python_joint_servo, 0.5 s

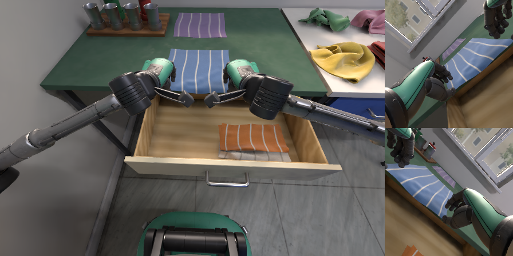R joints 72 51 -72 128 9 -71 69, 566 -96 816, 43 0 -90, 89 16 43, 20, tips 15 29 125, 21 65 125, 4 65 125, -13 65 122, -28 67 110. L joints 56 46 -55 127 6 -72 57, 569 95 815, 44 0 -90, -89 18 -43, 21, tips 15 -29 124, 21 -65 125, 4 -65 125, -12 -66 122, -27 -68 109. Torso joints 134. Base. Camera 198 3 1151, 52 3 -85, 4 -100 -1
right.servo_j([1.255, 0.894, -1.253, 2.225, 0.163, -1.238, 1.203])
right.gripper.move(0.020)
right.move_thumb(0.015, 0.029, 0.125)
right.move_index(0.021, 0.065, 0.125)
right.move_middle(0.004, 0.065, 0.125)
right.move_ring(-0.013, 0.065, 0.122)
right.move_little(-0.028, 0.067, 0.110)
left.servo_j([0.981, 0.797, -0.968, 2.213, 0.112, -1.250, 0.993])
left.gripper.move(0.021)
left.move_thumb(0.015, -0.029, 0.124)
left.move_index(0.021, -0.065, 0.125)
left.move_middle(0.004, -0.065, 0.125)
left.move_ring(-0.012, -0.066, 0.122)
left.move_little(-0.027, -0.068, 0.109)
torso.move(0.134)
base.move(0.000, 0.000, 0.000)

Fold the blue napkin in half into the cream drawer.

right.servo_j([1.179, 0.927, -1.328, 2.279, -0.154, -1.218, 1.332])
right.gripper.move(0.029)
right.move_thumb(0.015, 0.025, 0.125)
right.move_index(0.021, 0.069, 0.126)
right.move_middle(0.004, 0.069, 0.125)
right.move_ring(-0.013, 0.069, 0.122)
right.move_little(-0.028, 0.071, 0.110)
left.servo_j([0.862, 0.840, -1.011, 2.272, -0.198, -1.168, 1.117])
left.gripper.move(0.029)
left.move_thumb(0.015, -0.025, 0.124)
left.move_index(0.021, -0.069, 0.125)
left.move_middle(0.004, -0.069, 0.125)
left.move_ring(-0.012, -0.069, 0.122)
left.move_little(-0.027, -0.071, 0.110)
